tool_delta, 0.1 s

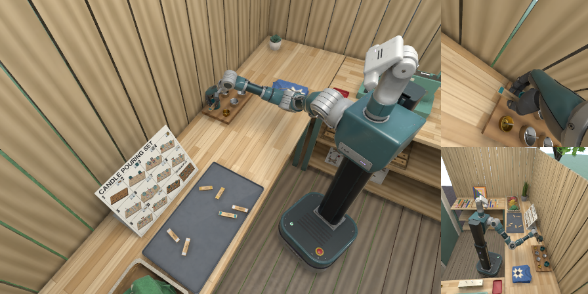R -107 1062 1111, 1 100 -1, -86 2 51, 15, tips 15 32 125, 23 61 126, 6 61 126, -10 41 61, -21 40 55. Base. Camera 1187, -5 79 61, 100 6 0

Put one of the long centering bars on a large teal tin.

R454527491499499501485t501506499i500497499m500498499r500499501l500500500
